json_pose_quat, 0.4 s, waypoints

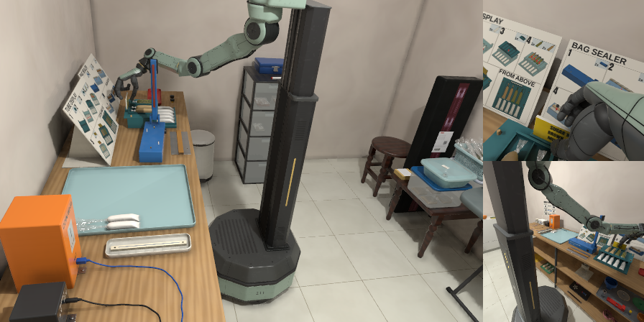R 679 -398 125, 7 35 -93, 100 2 9, 35, tips 19 28 148, 30 83 150, 8 83 149, -14 48 77. Base. Camera 475 1508 836, -21 -84 -50, -98 18 9
{"arm": {"position": [0.679, -0.398, 0.125], "rotation": [0.096, -0.682, -0.709, -0.154], "gripper": 0.035, "thumb": [0.019, 0.028, 0.148], "index": [0.030, 0.083, 0.150], "middle": [0.008, 0.083, 0.149], "ring": [-0.014, 0.048, 0.077]}, "base": [0.000, 0.000, 0.000]}

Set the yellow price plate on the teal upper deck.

{"arm": {"position": [0.679, -0.398, 0.131], "gripper": 0.040, "thumb": [0.019, 0.026, 0.148], "index": [0.030, 0.086, 0.150], "middle": [0.008, 0.086, 0.149], "ring": [-0.014, 0.048, 0.079]}, "base": [0.000, 0.000, -0.001]}
